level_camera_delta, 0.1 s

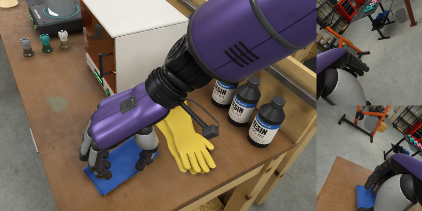R -39 618 395, 3 100 3, -98 4 -20, 60, tips 26 39 217, 37 125 219, 7 125 219, -22 126 213, -48 130 191. L -417 544 -252, 0 100 0, 97 0 -26, 168, tips 26 19 216, 37 -182 218, 7 -183 219, -22 -184 213, -49 -181 180. Camera 1582, 6 70 71, 100 -8 0

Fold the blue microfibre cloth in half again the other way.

R484500503500483500500t500499500i500501500r500501501l500499500 L500500500500500500500
